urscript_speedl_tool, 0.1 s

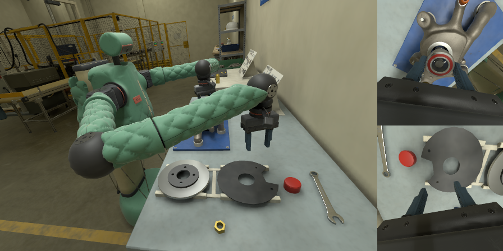R 204 370 511, 1 100 -1, -99 0 -13, 60. L 59 360 944, 1 100 0, -97 1 -25, 59. Base. Camera 535, -6 45 89, 99 12 0

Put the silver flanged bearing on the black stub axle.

speedl(in_tool([0.000, 0.000, 0.000, 0.00, 0.00, 0.00]), a=5) # right
rq_move(117) # right
speedl(in_tool([0.004, -0.004, 0.066, 0.00, 0.00, 0.00]), a=5) # left
rq_move(141) # left
set_base([0.000, 0.000, 0.00])
